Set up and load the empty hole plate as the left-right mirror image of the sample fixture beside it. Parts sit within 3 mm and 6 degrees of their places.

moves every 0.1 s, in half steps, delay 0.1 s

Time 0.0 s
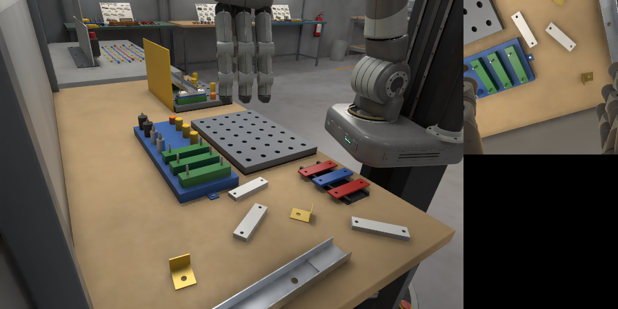C529 R504531380500600500512500401152t500408676i530590678m500590678r470590678e582456441

hold
B495500500
B482500500
B466500500
B456500500
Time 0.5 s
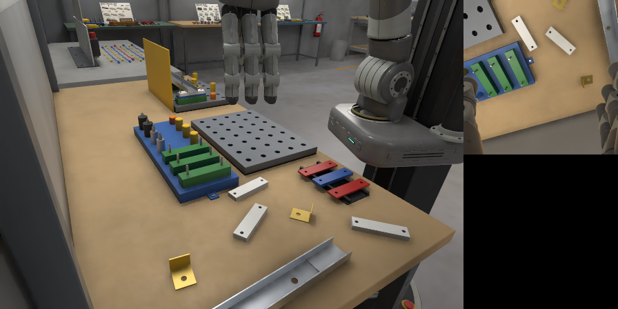C529 R509532381501600500512500401152t500408676i530590678m500590678r470590678e585456442

B455500500
B461500500
B475500500
hold
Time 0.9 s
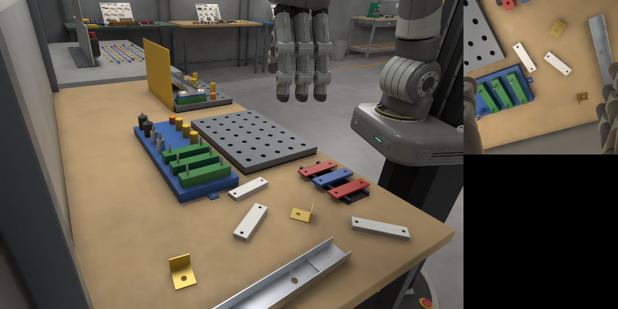C529 R528531383500600500512500401152t500408676i530590678m500590678r470590678e604456444

hold
hold
hold
hold
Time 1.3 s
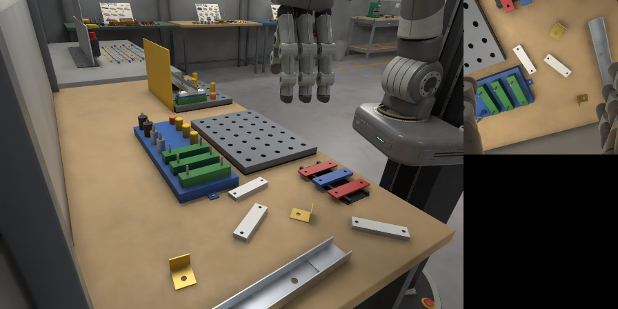C529 R529531383500600500512500401152t500408676i530590678m500590678r470590678e606456445

hold
hold
hold
R483512512500524500500t500505500i500494500m500494500r500494500
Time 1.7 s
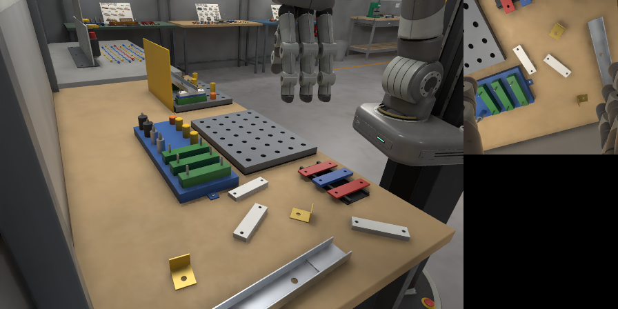C529 R529531383500600500512500401152t500408676i530590678m500590678r470590678e606456445

R463526524500548500500t500512500i500488500m500488500r500488500
R456534528498558500500i500489500m500489500r500489500
R456534528498558500500t500510499i500490499m500490499r500490499
R457532531500558502500t500508499i500490499m500490499r500490499
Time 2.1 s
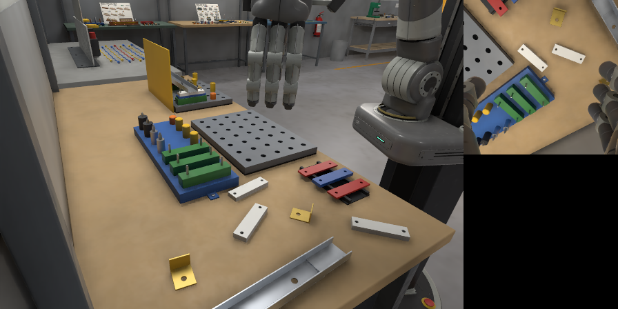C529 R521537388500600499476499403136t500419676i530578679m500578679r470578679e602457444

R457532533500558502500t500507500i500489500m500489500r500489500
R459530531498558501500t500506500i500488500m500488500r500488500
R458530529498558501500t500507500i500488500m500488500r500488500
R456532528500556502500t500508500i500488500m500488500r500488500
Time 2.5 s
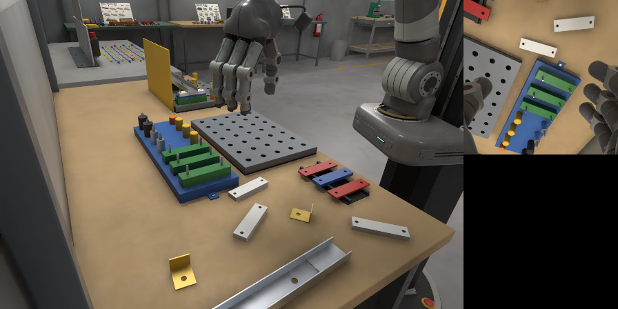C529 R512544395499600499436499424114t500427676i530564678m500564678r470564678e597459444

R456532528500556502500t500509499i500488500m500488500r500488500
R456530528500558502500t500509499i500488500m500488500r500488500
R458530529500558502500t500510500i500488500m500488500r500488500
R458530529500558502500t500510500i500488500m500488500r500488500
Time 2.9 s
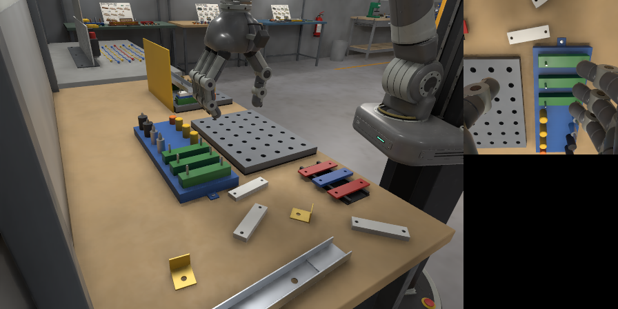C529 R502551401498600499408498460089t500437676i530549678m500549678r470549678e591462442

R460532527500558502500t500511500i500488500m500488500r500488500
R458530527500558502500t500511500i500488500m500488500r500488500
R458530527500558502500t500512500i500488500m500488500r500488500
R458530529500558502500t500512500i500495500m500495500r500495500
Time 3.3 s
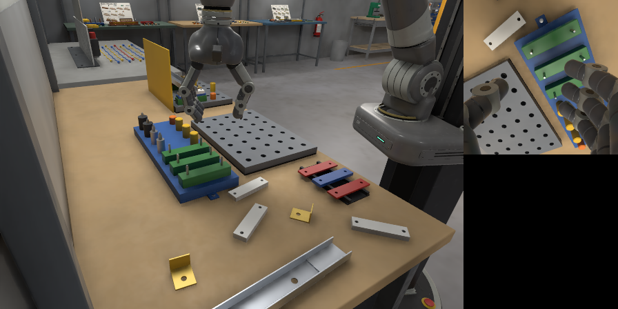C529 R492558407498600500400498505063t500448676i530535678m500535678r470535678e584465441

R457530531501556502500t500512500i500496500m500496500r500496500
R457532531501556502500t500512500i500498500m500498500r500498500
R456534528500558502500t500512500
R456534528500558502500t500505499i500496499m500496499r500496499
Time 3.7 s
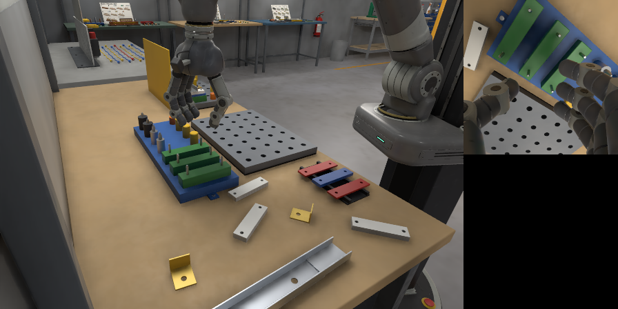C529 R484564413498600502410497543046t500460676i530530678m500530678r470530678e577470438

R456532528501558502500t500503500i500499500m500499500r500499500
R458530529501558502500t500505499i500498500m500498500r500498500
R460528527501554502500t500511497i500495499m500495499r500495499
R475518516500532502500t500502500i500499500m500499500r500499500
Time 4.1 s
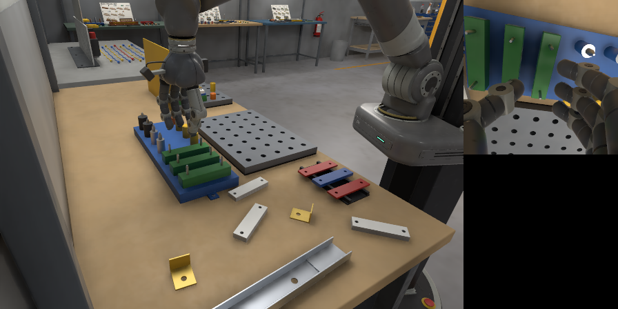C529 R473573420498600504443496582036t500468675i530527678m500527678r470527678e569477436

R492506506i500502501m500502501r500502501
Ri500504501m500504501r500504501
hold
R500504498
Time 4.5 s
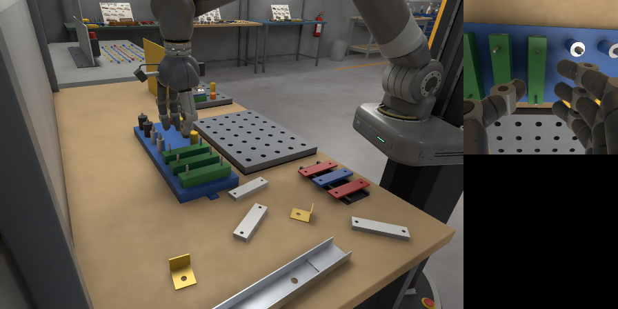C529 R471574422498600503450496587034t500470675i530528678m500528678r470528678e566480435

R504522499
R508542500
R509556498
R509560498
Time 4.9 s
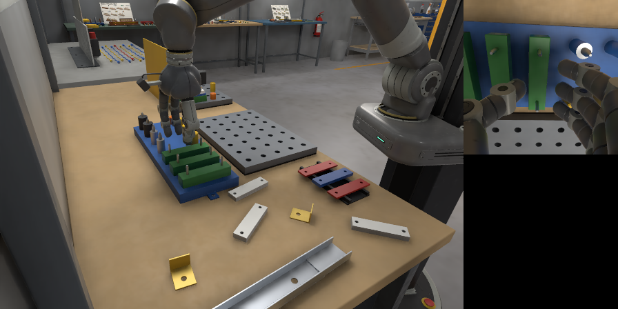C529 R472581422498600503450496586036t500469676i530529678m500529678r470529678e566480435

R506550500500498500500
R504534501
R503518503
hold
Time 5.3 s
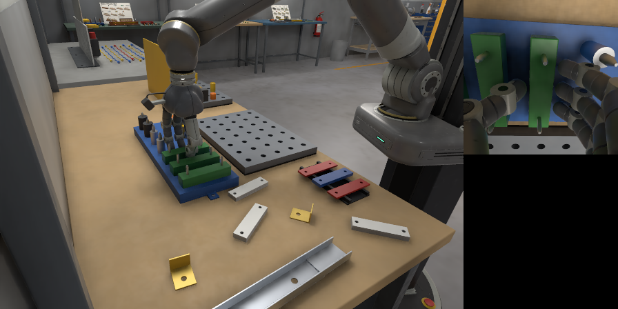C529 R473590422498600504449496586035t500470675i530529678m500529678r470529678e564483434

hold
Rt500498501
R500500498t500502501i500495500m500495500r500495500
R499500498t500504501i500494500m500494500r500494500
R497500497
Rt500505500i500499500m500494500r500494500
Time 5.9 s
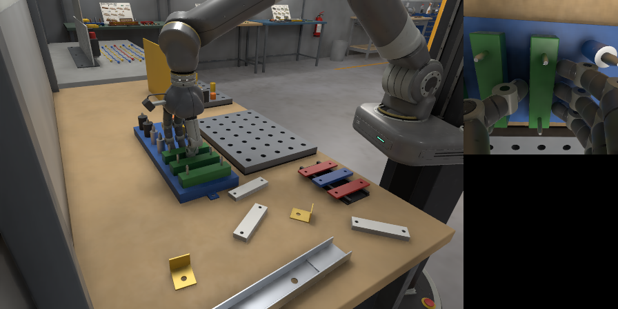C529 R473591422498600503449496586032t500472676i530527678m500527678r470527678e564483434

Rt500505498i500497499m500497499r500497499
Rt500513495i500492497m500493497r500493497
Rt500520492i500488496m500489496r500490496
Rt500518493i500489497
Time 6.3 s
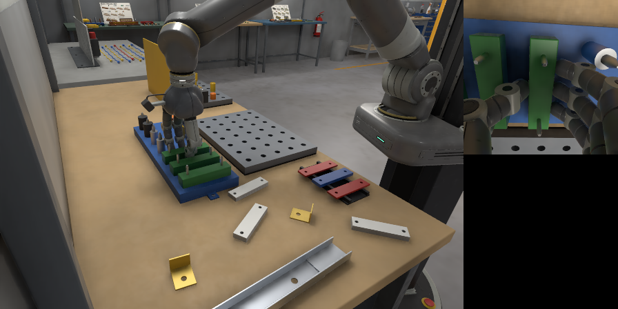C529 R473591421498600504449496586025t500475676i530524678m500523678r470523678e563483434

R500492500t500520493i500488497m500489497r500489497
R500464498t500520492
R508436502
R532432518
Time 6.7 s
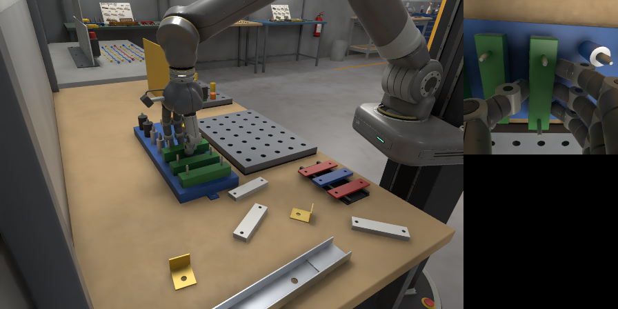C529 R473586421498600504449496586024t500476676i530523678m500523678r470523678e564482434

R558448541t500518493i500489497
R577474554
R586498559
R588510559t500517494i500490497m500490497r500490497
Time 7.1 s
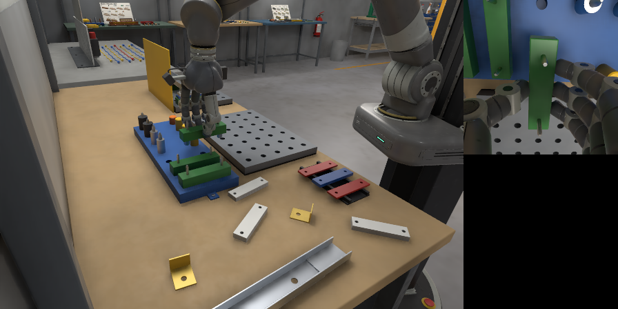C529 R487578430497600503449496586024t500475676i530523678m500523678r470523678e576471439

R588512559
R588510559r500491497
R585510556
R564520541
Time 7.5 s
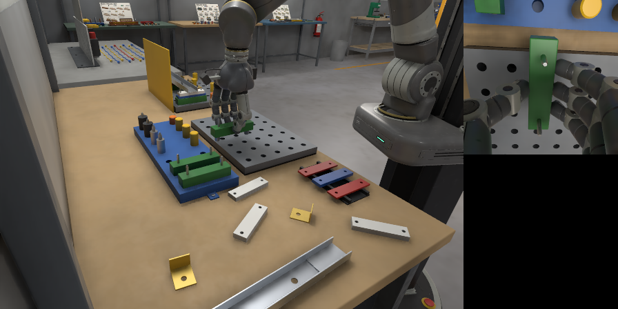C529 R506581444497600503449496586024t500475676i530523678m500523678r470523678e591461446

R541528525
R518518511
hold
hold
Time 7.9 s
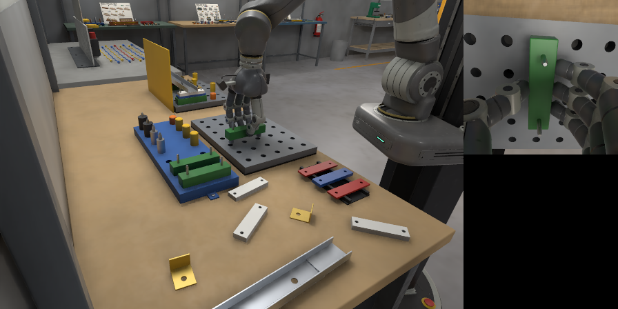C529 R514585448498600503449496586024t500475676i530523678m500523678r470523678e596459448

hold
R498502500502502500500
R496504499503502503500t500516494i500491497m500491497
R498506500
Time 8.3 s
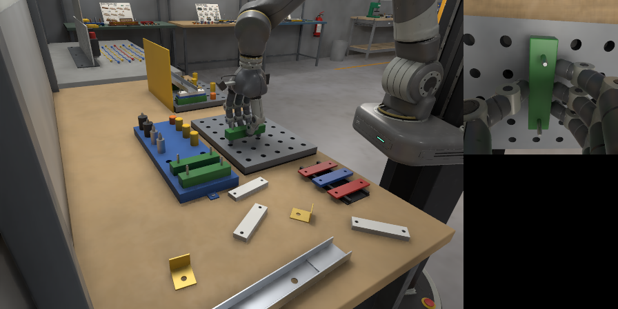C529 R514586448497600504450495586024t500475676i530523678m500523678r470523678e596459448

R500508500
R500510500
R498508500
hold
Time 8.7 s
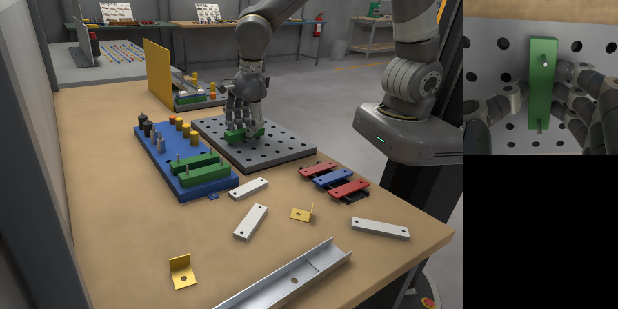C529 R514588448497600505450494586024t500475676i530523678m500523678r470523678e595459447

R500500500
hold
hold
R500510500
R500520500
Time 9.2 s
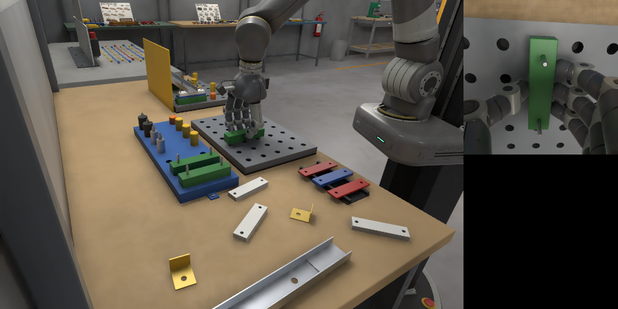C529 R513589448497600505450494586024t500475676i530523678m500523678r470523678e594460447

R500516500
hold
hold
R500504500t500512496i500492498m500493498r500493498
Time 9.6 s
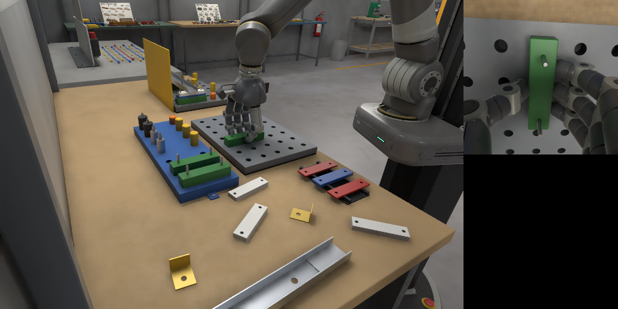C529 R513591448497600505450494586024t500475676i530523678m500523678r470523678e592460447

Rt500504498i500497499m500497499r500498499
Rt500499500i500501500m500501500r500501500
Rt500498500i500502500m500502500r500502500
Rt500497500i500503500m500503500r500503500
Rt500496500i500504500m500504500r500504500
hold
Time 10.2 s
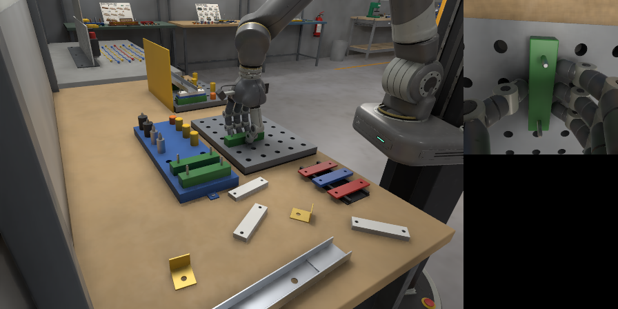C529 R513592448497600505450494586029t500473676i530525678m500525678r470525678e592460447

hold
R502494500
R500464500
R495436495
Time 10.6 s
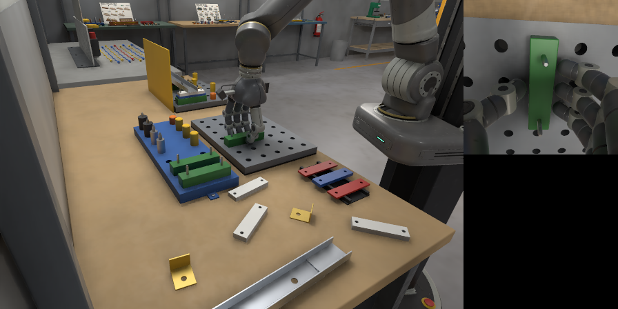C529 R514590448497600505450494586035t500470676i530529679m500528678r470528678e593460447

R476432471
R454446445
R438470425
R432488417499500498500
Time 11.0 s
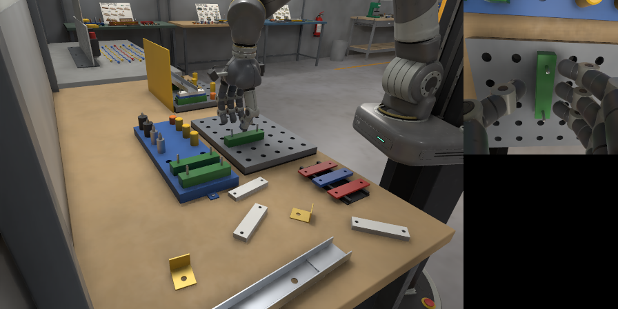C529 R506577440496600505450494586036t500470676i530529679m500529678r470528678e596459446

R430498417
R428500416
R430502417
R432510419
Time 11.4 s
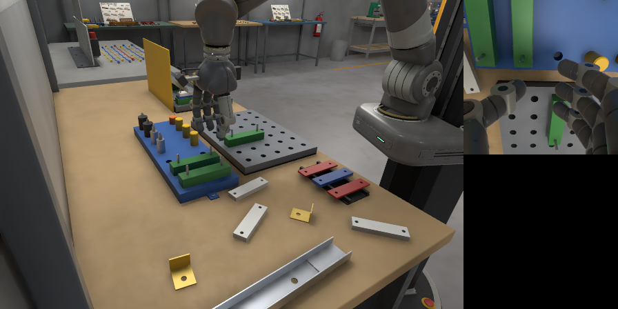C529 R491576421498600505450495586036t500470676i530529679m500529678r470528678e583467438

R446536437
R465560458
R482564481
R495554497498500501500
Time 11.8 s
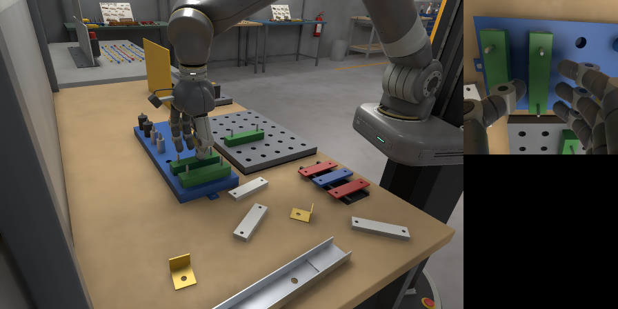C529 R480585409498600505450495586036t500470676i530529679m500529678r470528678e570478430

R501530502
hold
Rt500498501
hold
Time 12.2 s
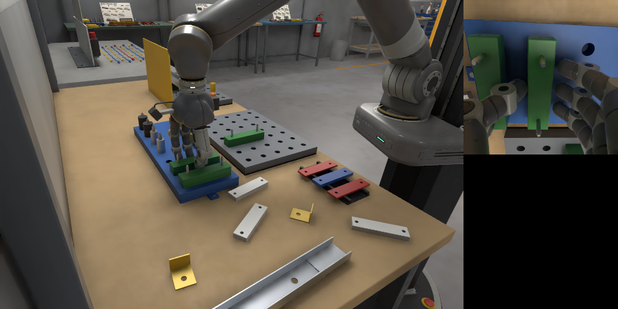C529 R480591409498600504450496587034t500471675i530529679m500529678r470528678e568480429

Rt500502501i500495500m500495500r500495500
Rt500504501i500494500m500494500
R502500500t500505500i500494500m500494500r500495500
Rt500505500i500495500m500495500r500495500
R502500500t500508497i500495498m500495498r500496498
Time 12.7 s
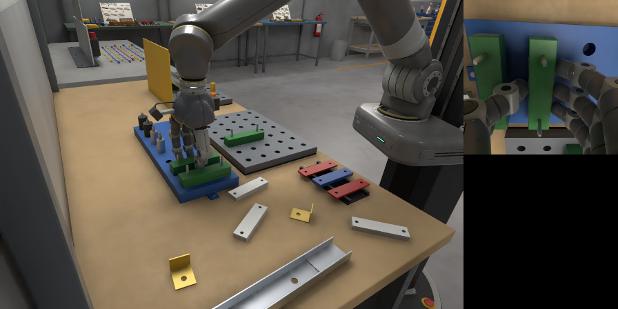C529 R480591409498600504450496586027t500473676i530524679m500524679r470524678e568480429

Rt500516494i500491497m500492497r500492497
Rt500519492i500490496m500490496r500491496
Rt500517493m500491497r500491497
R500494500t500518493i500489496m500489496r500490497
R500466500t500519493
R506436501r500489497
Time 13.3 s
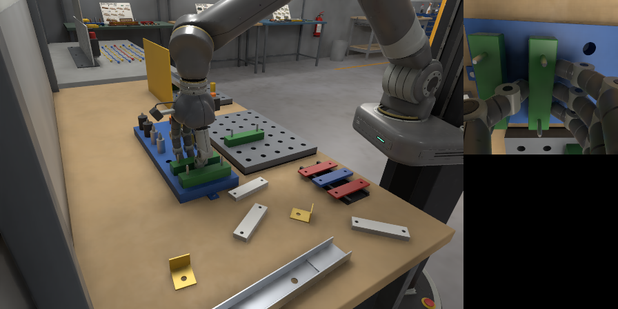C529 R480591409498600504450496586024t500475676i530523678m500523678r470523678e568480429

R535430515
R566444531
R587474538
R597500539
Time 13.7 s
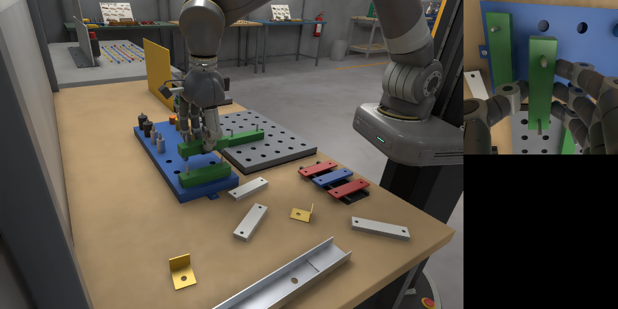C529 R488578412497600504450496586024t500475676i530523678m500523678r470523678e578471433

R597514539
R597514541
R595512542
R589514539
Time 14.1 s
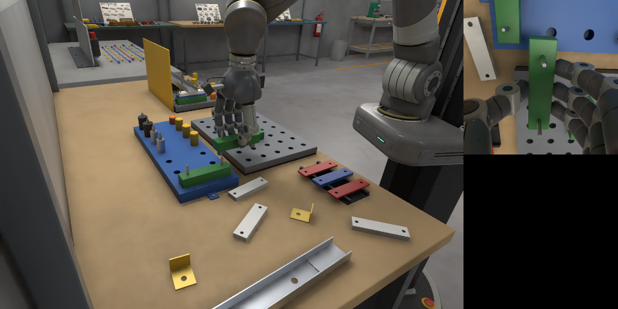C529 R510580421497600503450496586024t500475676i530523678m500523678r470523678e594461440

R569522528
R544528515
R519518507
hold
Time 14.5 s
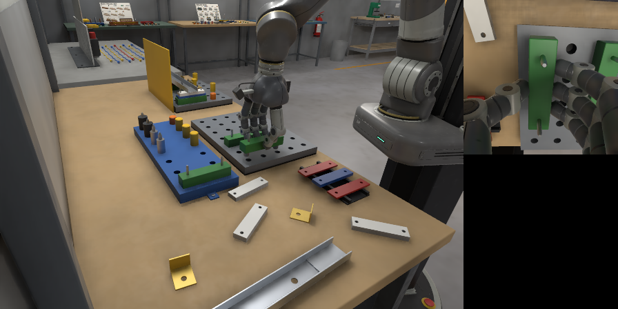C529 R524584427497600503450496586024t500475676i530523678m500523678r470523678e603457444

hold
R500498500
hold
R502500499502500499500
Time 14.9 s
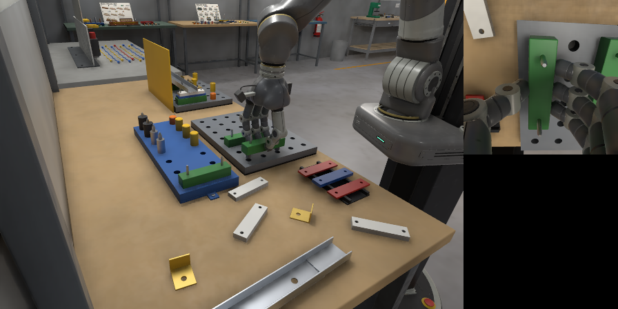C529 R526586427498600504450496586024t500475676i530523678m500523678r470523678e603457444

R503502497
R501508496
R502514500
R502510500
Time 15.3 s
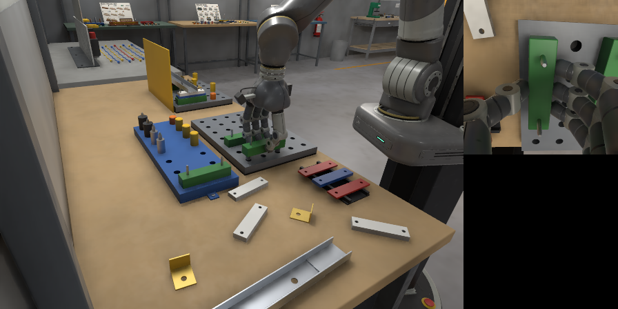C529 R526587427498600505450495586024t500475676i530523678m500523678r470523678e602457443

hold
hold
hold
R502510500
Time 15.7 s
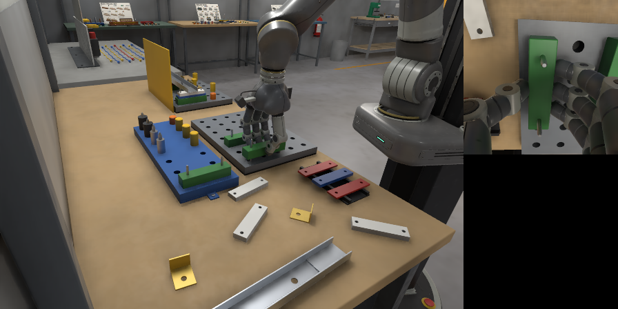C529 R526589427498600505450495586024t500475676i530523678m500523678r470523678e601457443

R502520500
R502514500
hold
hold
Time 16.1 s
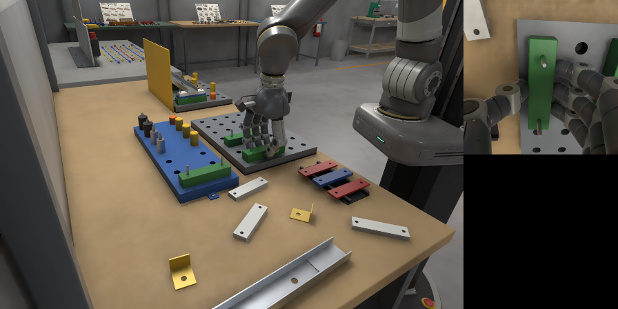C529 R526591427498600505450495586024t500475676i530523678m500523678r470523678e600458442

R502502500t500514495i500492498m500492498r500492498
Rt500505498i500497499m500497499r500497499
Rt500499500i500501500m500501500r500501500
Rt500498500i500502500m500502500r500502500
Rt500497500i500503500m500503500r500503500
Rt500496500i500504500m500504500r500504500
hold
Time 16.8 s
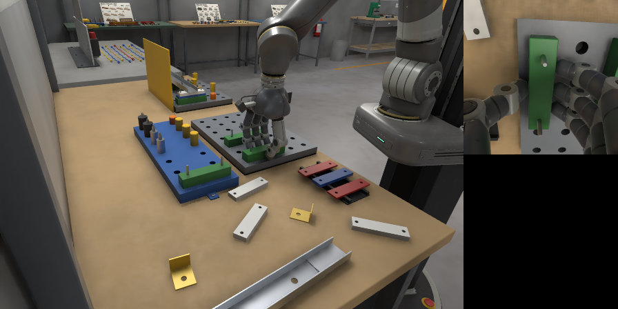C529 R526592427498600505450495586029t500473676i530525678m500525678r470525678e600458442

hold
R500496500
R496470499
R490444491
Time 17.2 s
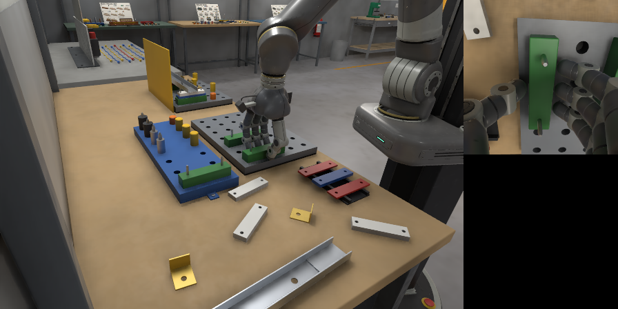C529 R527592427498600505450495586035t500470676i530528678m500528678r470528678e600458442

R469440474
R445452455
R430472443
R426490440
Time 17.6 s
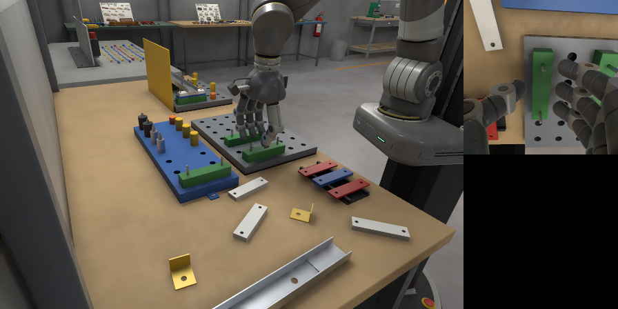C529 R520579421498600505450495586036t500469676i530528678m500528678r470529678e601458442

R426500440
R426508440498498501500
R426512440
R428516443
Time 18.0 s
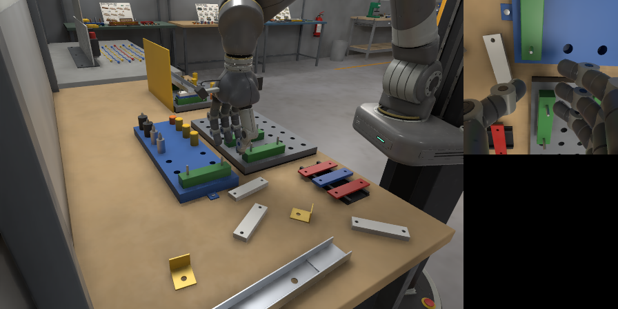C529 R503579408499600505449495586036t500469676i530528678m500528678r470529678e587465434

R438532451
R450546463
R470546478
R491540494
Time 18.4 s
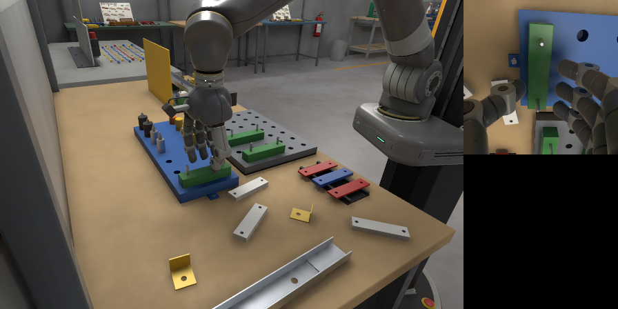C529 R489585397499600505449496586036t500469676i530528678m500528678r470529678e574476426

R500522500
hold
hold
hold
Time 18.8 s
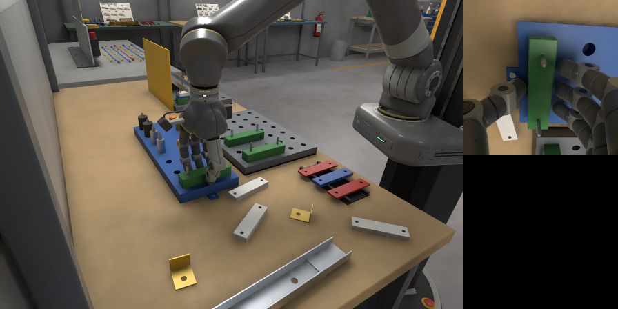C529 R488591396498600504449496586036t500469676i530528678m500528678r470529678e572479424

R501500502t500505500i500495500m500495500r500495500
R503500503
Rt500505500i500495500m500495500r500495500
Rt500499500i500495500m500495500r500495500
